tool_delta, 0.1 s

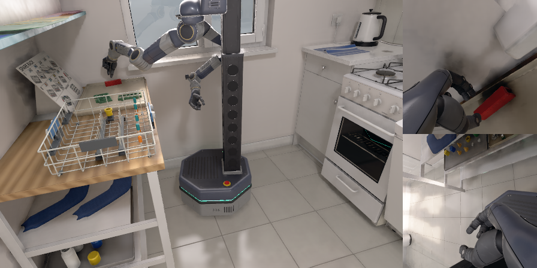R -37 610 1403, 58 22 -78, -68 67 -31, 12, tips 15 27 124, 15 66 125, 7 43 74, -10 41 66, -21 39 60. L -615 430 1585, -35 94 -7, 46 10 -88, 32, tips 15 -23 124, 23 -70 126, 6 -70 125, -10 -41 66, -21 -39 60. Base. Camera 1328, -3 50 87, 100 6 0

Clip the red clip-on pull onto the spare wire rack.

R500500500500500500499t500500500i499499500m500500500r500500500l500500500 L507498509500500500499t500500500i500500500m500500500r500500500l500500500 B500500500
